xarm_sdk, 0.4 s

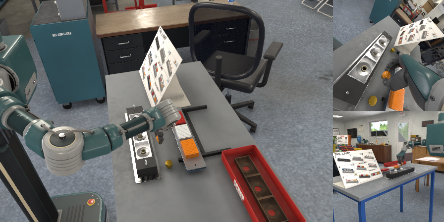R 568 -127 100, 0 0 -100, -11 99 0, 19, tips 15 30 124, 23 65 125, 6 64 124, -10 41 58, -21 41 52. Base. Camera 548 -892 828, 5 78 -62, 99 -11 -5
arm.set_servo_cartesian([568.4, -127.2, 99.9, -179.8, 0.2, -173.6])
arm.set_gripper_position(169)
arm.move_thumb(15.3, 30.2, 123.7)
arm.move_index(23.2, 64.8, 125.3)
arm.move_middle(5.8, 63.7, 124.5)
arm.move_ring(-9.7, 41.1, 57.9)
arm.move_little(-21.3, 40.7, 52.0)
base.move(0.0, 0.0, 0.0)

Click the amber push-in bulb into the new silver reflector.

arm.set_servo_cartesian([500.6, -133.4, 95.9, -179.9, 0.0, -173.6])
arm.set_gripper_position(36)
arm.move_thumb(16.3, 50.7, 116.7)
arm.move_index(22.2, 53.2, 121.3)
arm.move_middle(5.8, 54.7, 120.5)
arm.move_ring(-10.2, 42.3, 56.0)
arm.move_little(-21.1, 41.1, 51.2)
base.move(0.1, 0.0, 0.0)
